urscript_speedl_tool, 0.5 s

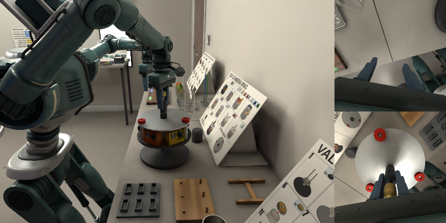R -22 285 783, 0 100 0, -52 0 -86, 25. L -94 307 1103, 0 100 0, -49 0 -87, 62. Base. Camera 505, -1 37 93, 100 2 0

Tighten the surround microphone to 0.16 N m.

speedl(in_tool([0.000, -0.001, 0.000, 0.00, 0.00, -0.23]), a=5) # right
rq_move(163) # right
speedl(in_tool([0.000, 0.000, 0.000, 0.00, 0.00, 0.00]), a=5) # left
rq_move(111) # left
set_base([0.000, 0.000, 0.000])
